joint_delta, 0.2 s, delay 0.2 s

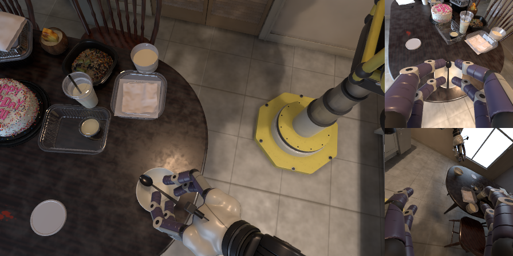R joints 68 20 -32 112 -82 84 -129, 557 54 366, -7 86 -50, 85 31 43, 202, tips 29 -117 235, 29 116 235, -29 116 235, -29 -116 235. L joints 98 114 -80 116 -79 58 -97, 550 808 212, 73 -13 -67, -16 -99 2, 23, tips 29 28 233, 29 -21 233, -29 -21 233, -29 21 233. Torso joints 455. Camera 498 847 946, 10 -32 -94, -91 -42 5

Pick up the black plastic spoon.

R507498501497503502503500 L485494469495489460479501t500497501i500495502m500495502r500505502 T494
